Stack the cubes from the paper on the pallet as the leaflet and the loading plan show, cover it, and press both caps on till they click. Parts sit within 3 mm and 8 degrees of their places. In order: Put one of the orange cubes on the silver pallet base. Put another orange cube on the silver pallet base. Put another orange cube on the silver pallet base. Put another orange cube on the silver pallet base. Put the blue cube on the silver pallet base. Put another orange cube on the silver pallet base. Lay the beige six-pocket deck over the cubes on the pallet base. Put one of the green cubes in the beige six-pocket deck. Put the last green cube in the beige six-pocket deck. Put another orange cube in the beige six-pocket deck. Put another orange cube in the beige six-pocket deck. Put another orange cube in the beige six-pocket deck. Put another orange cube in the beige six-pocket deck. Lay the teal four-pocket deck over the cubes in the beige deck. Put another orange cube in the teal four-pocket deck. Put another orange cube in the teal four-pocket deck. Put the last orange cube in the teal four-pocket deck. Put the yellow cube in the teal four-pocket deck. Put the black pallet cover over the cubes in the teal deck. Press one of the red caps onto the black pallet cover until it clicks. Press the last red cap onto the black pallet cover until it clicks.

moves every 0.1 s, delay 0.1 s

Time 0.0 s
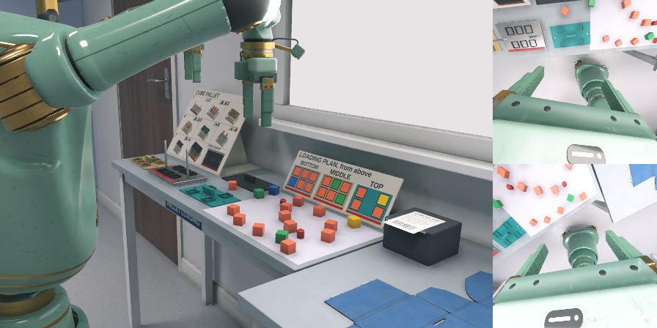C515 R509542488500600500529500404110e500487416 L465528567499600500530500405110e403494596

hold
B501502501
B502509503
L500500501 B505518507
B507527511
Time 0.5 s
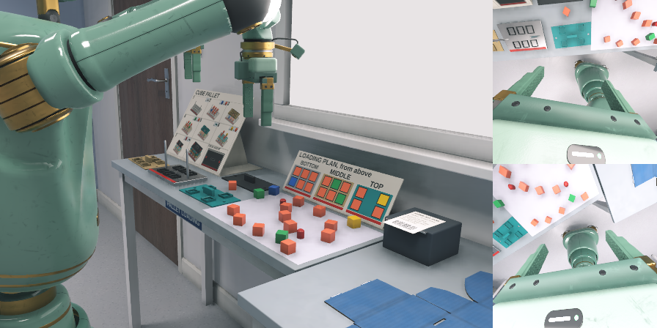C515 R509542492500600501530501405110e500487421 L464528571499600501531501405110e402494600

B509535514
R499499501 B511543517
B513550520
B515556522
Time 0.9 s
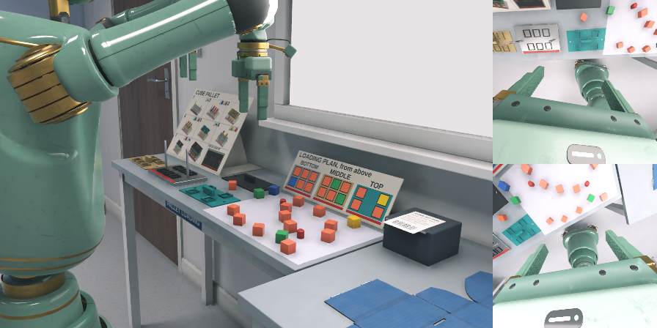C515 R506542516500600501535501406110e500487445 L457528593499600500535501406110e394494619

L499500501 B516562524
B517566526
B517568527
B518570527
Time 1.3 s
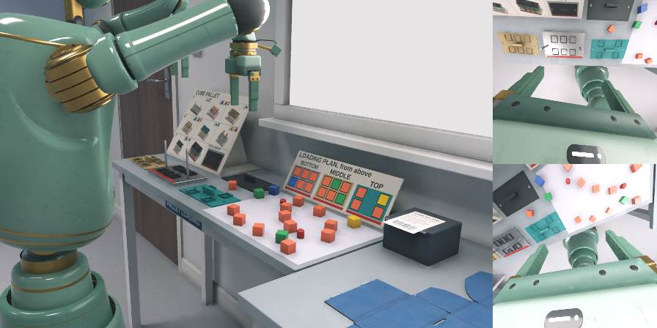C515 R501542548500600500540500409110e500487471 L447528621499600500541500409110e384494639

B518570527
B518570527
B517567527
B516564525
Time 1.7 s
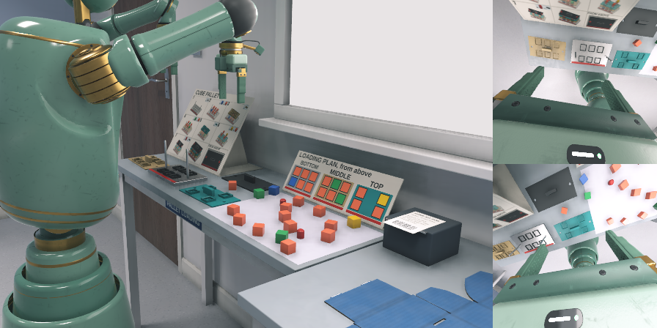C515 R491542587500600500548500412110e496487510 L432528656499600500548500412110e367494668

B515559523
B514553521
B512547519
B510539516
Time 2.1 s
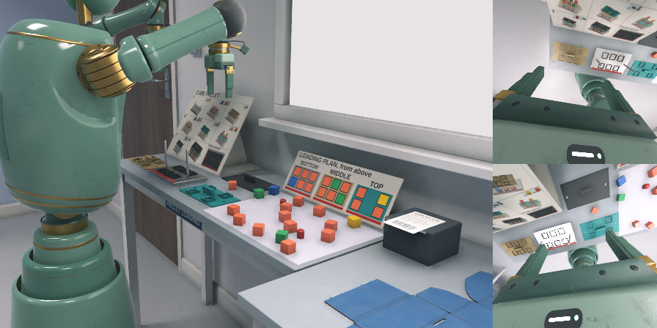C515 R480542618500600500553500415110e491487543 L417528683499600500554500416110e351494692

B508531512
B506522508
B504513505
hold
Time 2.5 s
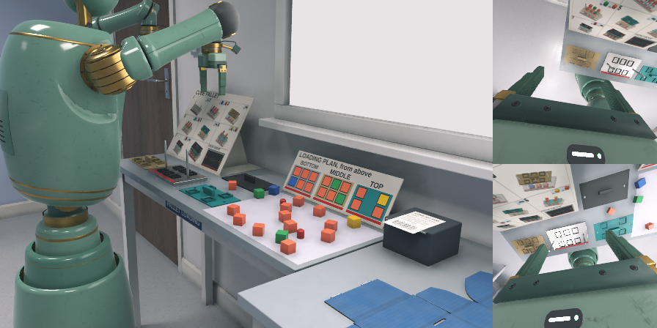C515 R474542634500600500556500417110e487487561 L409528696499600500557500418110e342494705

hold
hold
hold
R499500500
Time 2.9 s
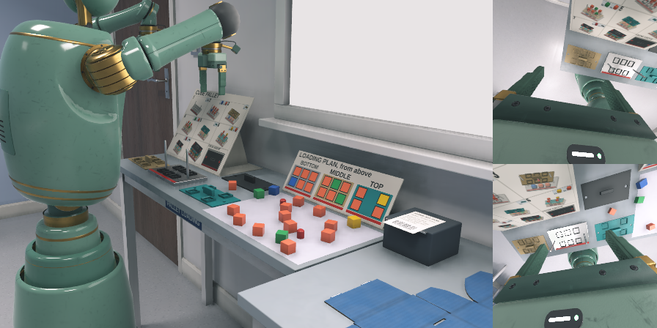C515 R474542634500600500556500417110e486487563 L409528696499600500557500418110e341494706

hold
hold
hold
hold
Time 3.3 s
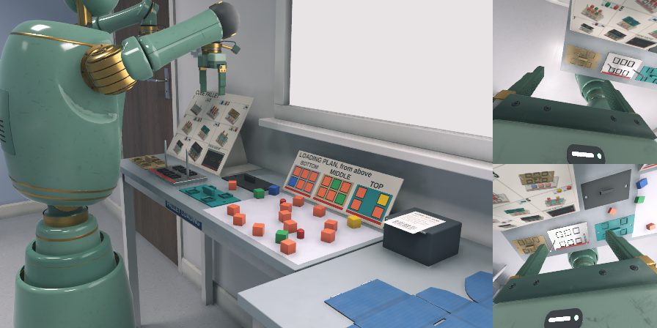C515 R474542634500600500556500417110e486487562 L409528696499600500557500418110e341494706

hold
R499499500
R496500501501501502500
R491500503502502504500
R487500504503503506500e501502500
R482499506504504508500e500499499
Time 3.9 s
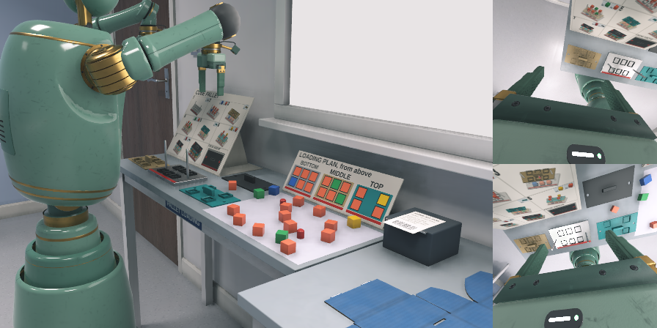C515 R472542635496600502554504416110e487488562 L409528696499600500557500418110e341495706

R476497508505505511500e501500497
R471495509506506514500e502503499
R467494511506508517500e503506498
R463490512506511520500e504506496
